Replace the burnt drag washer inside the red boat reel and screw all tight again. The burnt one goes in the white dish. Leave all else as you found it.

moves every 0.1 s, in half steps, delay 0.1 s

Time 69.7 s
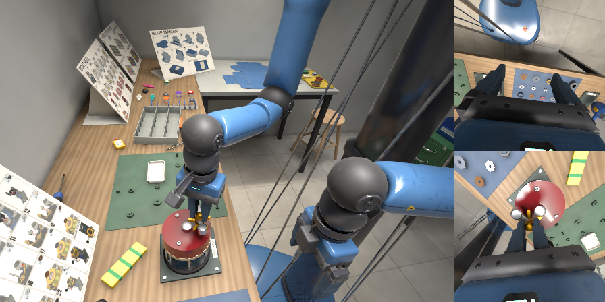C538 R495624340501600500404501530019e541577405 L551618309500600500521500402094e631556312

R500500500500466500500
R498500501500434500500
R498500501500406500500
R498500501500394500500
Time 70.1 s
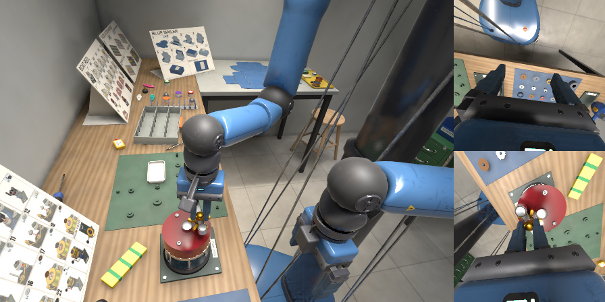C538 R496624340500600500400500492019e541577405 L551618309500600500521500402094e631556312

R498500501500390500500
R497500500500392500500
R497500500500392500500
R497500500500390500500
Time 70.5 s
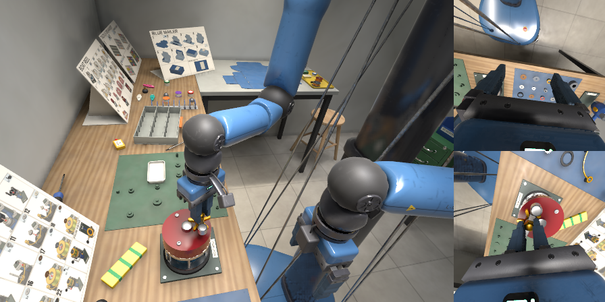C538 R496624340500600500437500422019e541577405 L551618309500600500521500402094e631556312

R497500500500390500500
R497500500500392500500
R496500498500392500500
R496500498500390500500
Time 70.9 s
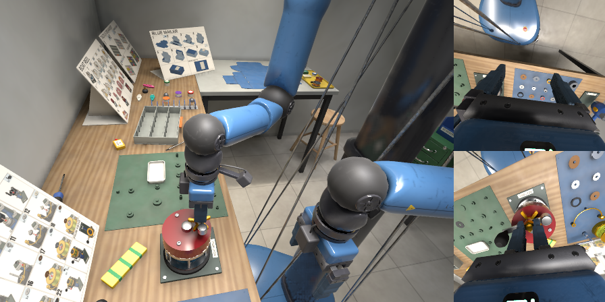C538 R496624341500600500515500401019e541577405 L551618309500600500521500402094e631556312

R496500498500390500500
R496500498500392500500
R498500497500392500500
R498500497500390500500
